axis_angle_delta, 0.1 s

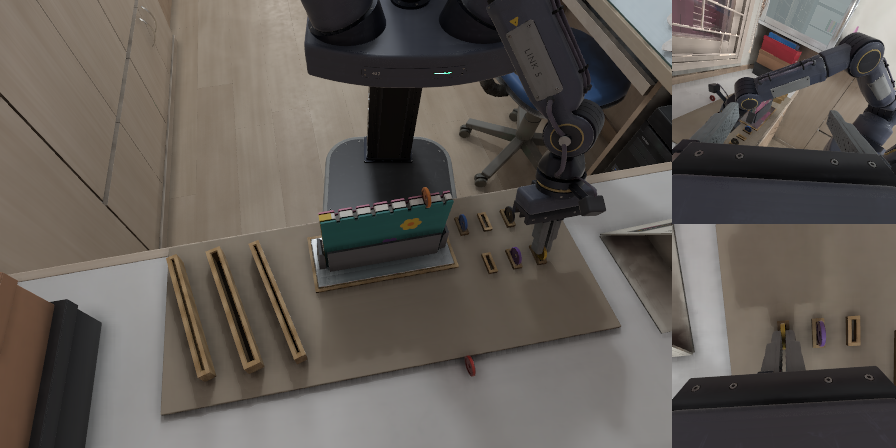R 536 214 38, 36 8 -93, 22 -98 1, 4. L 294 341 338, 48 -88 -7, -83 -47 31, 110. Camera 887 -114 684, -52 -5 -85, -3 100 -4

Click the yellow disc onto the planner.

right position: 0.0 0.0 0.0; rotation: 0.72 -0.52 0.46 0.1; gripper: 0.0
left rotation: 0.71 -0.70 0.03 0.1
